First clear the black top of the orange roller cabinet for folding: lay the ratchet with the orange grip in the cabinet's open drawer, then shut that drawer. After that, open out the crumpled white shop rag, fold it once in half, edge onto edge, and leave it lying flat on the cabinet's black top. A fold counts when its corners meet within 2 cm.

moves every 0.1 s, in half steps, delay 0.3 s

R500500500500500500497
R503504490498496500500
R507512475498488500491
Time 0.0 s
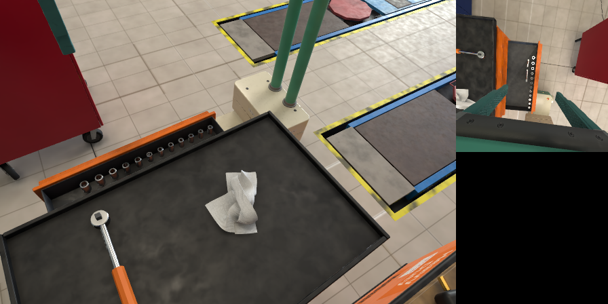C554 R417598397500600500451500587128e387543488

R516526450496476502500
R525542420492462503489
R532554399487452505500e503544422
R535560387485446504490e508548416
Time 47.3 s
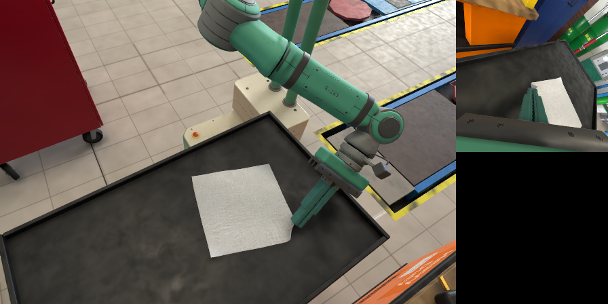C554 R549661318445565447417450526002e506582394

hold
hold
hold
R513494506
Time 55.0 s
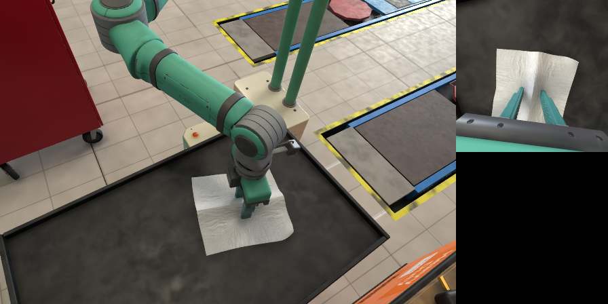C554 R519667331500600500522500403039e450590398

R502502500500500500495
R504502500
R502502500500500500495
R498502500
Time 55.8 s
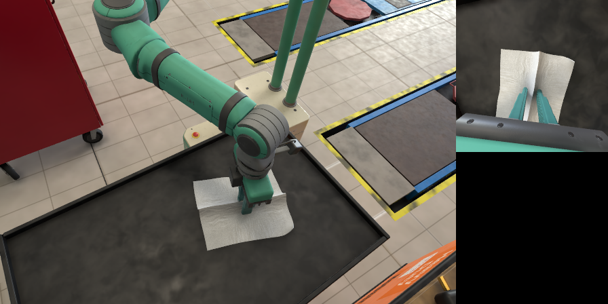C554 R520667331500600500523500403019e451590399

R498502500500500500495
hold
R500502500500500500497
R502502500
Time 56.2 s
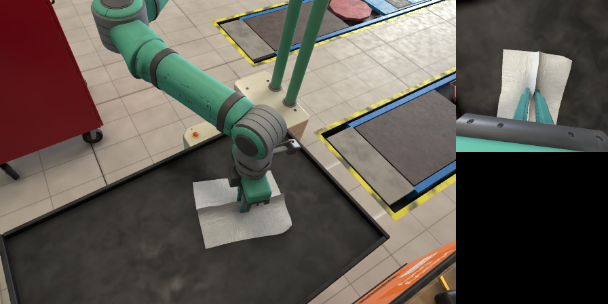C554 R519667331500600500523500403009e450590399

R504502502500500502497
hold
R502502500500500500500
R502502500500500500504
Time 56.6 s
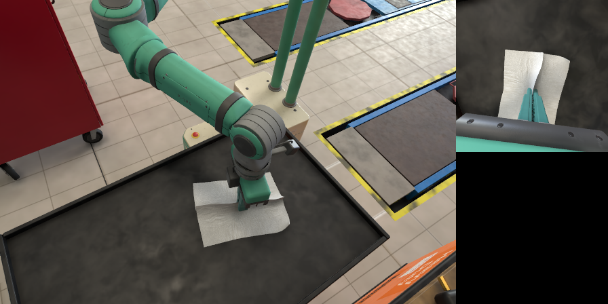C554 R519667331500600500523500403002e450590398

hold
R502502502500500500500
R502502500
R504502500
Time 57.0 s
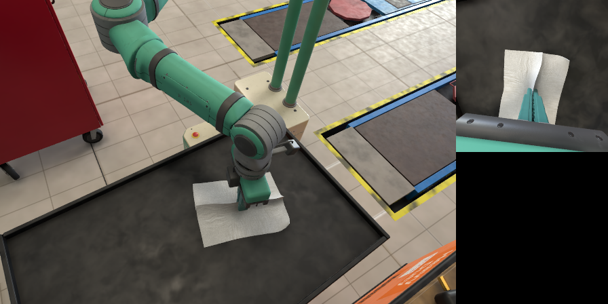C554 R519667331500600500522500403002e450590399

hold
hold
R492502499
hold
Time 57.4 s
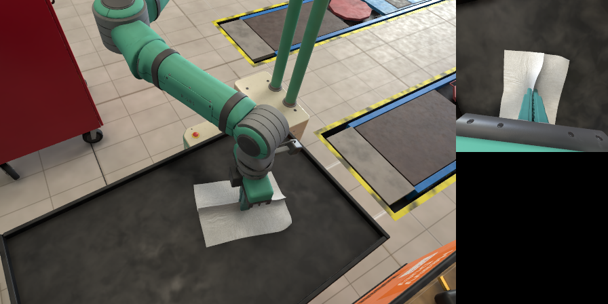C554 R521667331500600500523500403002e451590398

R494502499
hold
R498500500
R498488496
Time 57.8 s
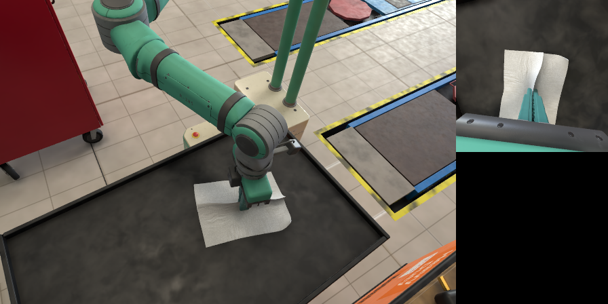C554 R520667331500600500522500403002e451590399

R501474490e511478495
R506452481
R511438473
R512434465
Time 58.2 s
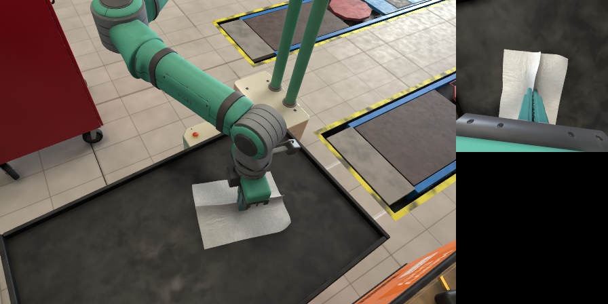C554 R519664330500600500522500402002e451588398

R512440463
R507454471
R506470481
R507486491
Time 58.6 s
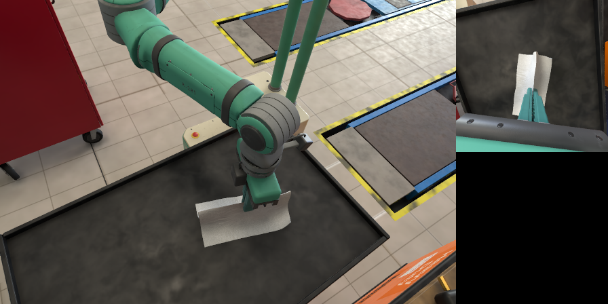C554 R521651322500600500522500402002e458582396

hold
R500500500
R496500500e498492500
R492500497
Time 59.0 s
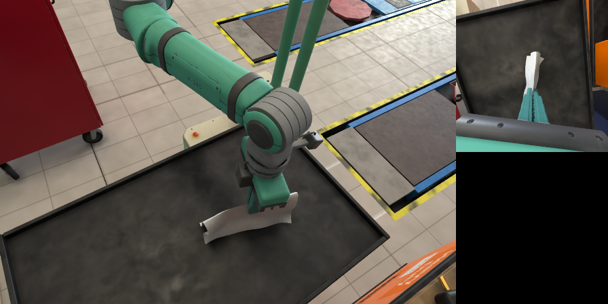C554 R523647320500600500523500403002e462580395

R494498497
R496500500
hold
R498500500
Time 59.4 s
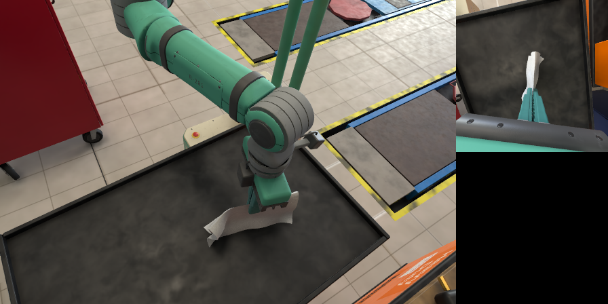C554 R523647320500600500522500403002e462579395

R500500500
R501500508
R499498522496500500500
R494498536492500497500
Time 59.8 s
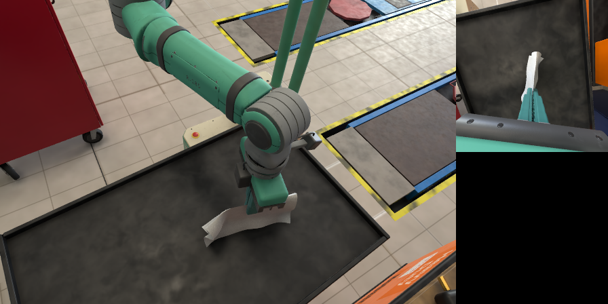C554 R522647320500600500522500402002e461579395

R490500549486500496500
R489506557482500496500e412500532
R491512561480498496500e413500536
R493516560477498493500
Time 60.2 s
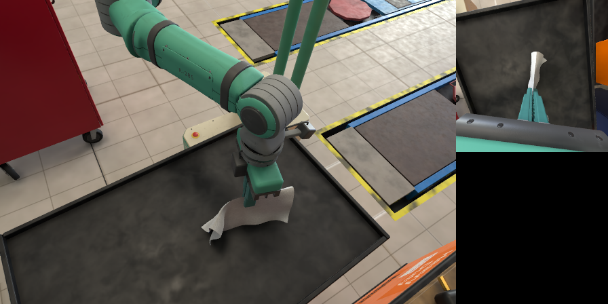C554 R520647327501600493522493403002e450579399

R492520555475500493500
R484522552471500493500
R480524552467500492500
R480524550465500490500
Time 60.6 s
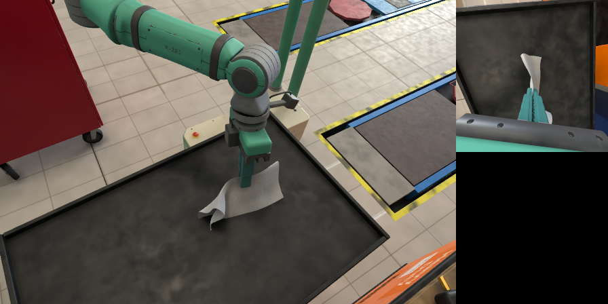C554 R519650339505597475522474406002e432581407

R485526547465500490500e436540551
R487530547465500492500
R489532547467500492500
R491532543471500493500
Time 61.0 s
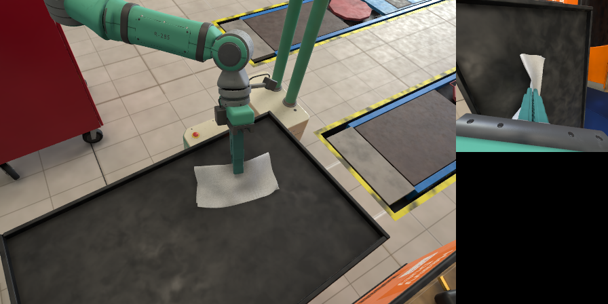C554 R515656350511586451519449416002e416588418

R494526536478500495500
R497518526486500498500
R500510514
R502502502498500500500
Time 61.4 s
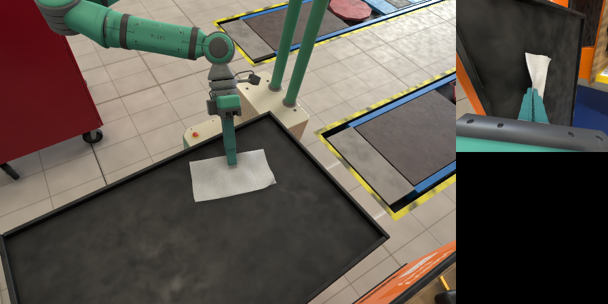C554 R512662360515573433516432429002e407602428

R502500498
hold
hold
hold
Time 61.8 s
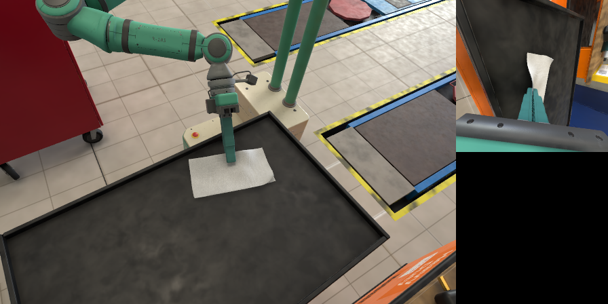C554 R512664361515571431516430431002e407605429

R506500501
R504500500
R498498500
R492498499
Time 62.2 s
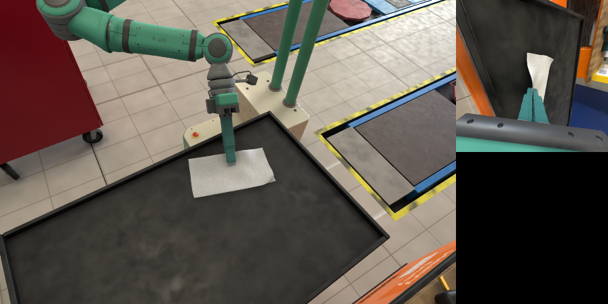C554 R513664361516571431516430431002e407605429

R494500499
hold
R498500500
R498500500500500500510
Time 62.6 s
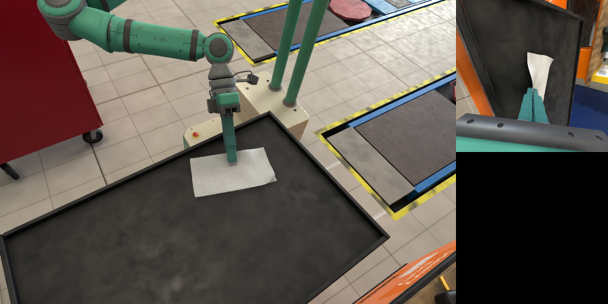C554 R513664361516571431516430431002e407605429

R500500500500500500507
hold
hold
R504498504
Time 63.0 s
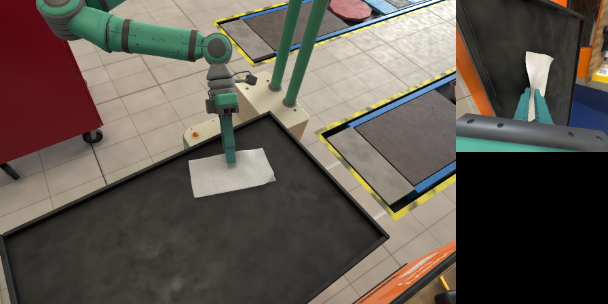C554 R512664361515571431516430431012e407605430

R500494516
R497486530500500500505e491488507
R494476538504500500500
R496466534510498503535
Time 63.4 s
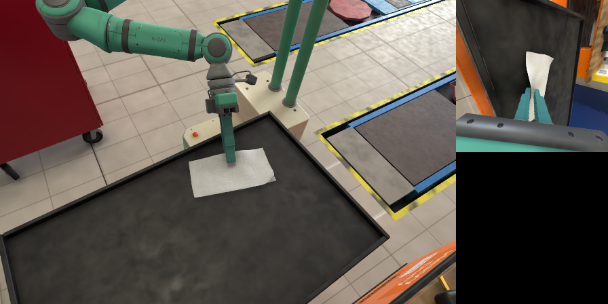C554 R512663362516571431516430431009e406605430

R501446512523498507500
R509430493537500508540e531428455
R521422476547502511500e556430438
R528420463553500512536e577420426
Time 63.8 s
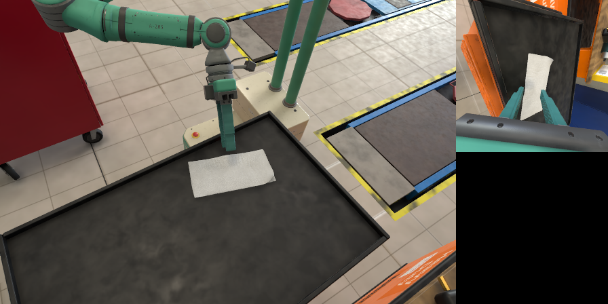C554 R511655368514577438518436425051e406595429

R535420456553500512500
R539424456551502510513
R534440466539500509500
R523460478526500505500
